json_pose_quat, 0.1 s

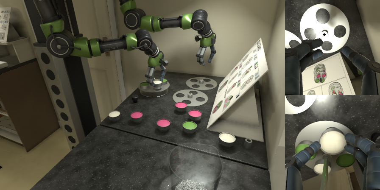R 425 67 941, 0 -1 -100, -43 -90 1, 45, tips 0 -32 145, 12 31 146, -12 30 147. L 630 295 987, 0 0 -100, 58 81 0, 37, tips 0 27 145, 12 -27 146, -12 -27 146. Base. Camera 771 -762 1353, -41 78 -48, 90 43 -7
{"right": {"position": [0.425, 0.067, 0.941], "rotation": [0.007, 0.975, -0.221, 0.003], "gripper": 0.045, "thumb": [0.000, -0.032, 0.145], "index": [0.012, 0.031, 0.146], "middle": [-0.012, 0.030, 0.147]}, "left": {"position": [0.630, 0.295, 0.987], "rotation": [0.001, -0.304, -0.953, 0.001], "gripper": 0.037, "thumb": [0.000, 0.027, 0.145], "index": [0.012, -0.027, 0.146], "middle": [-0.012, -0.027, 0.146]}, "base": [0.000, 0.000, 0.000]}

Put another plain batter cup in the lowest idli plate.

{"right": {"position": [0.426, 0.069, 0.931], "rotation": [0.009, 0.975, -0.221, 0.004], "gripper": 0.031, "thumb": [0.000, -0.019, 0.142], "index": [0.012, 0.020, 0.144], "middle": [-0.012, 0.020, 0.145]}, "left": {"position": [0.631, 0.295, 0.987], "thumb": [0.000, 0.028, 0.146], "index": [0.012, -0.026, 0.146], "middle": [-0.012, -0.026, 0.146]}}
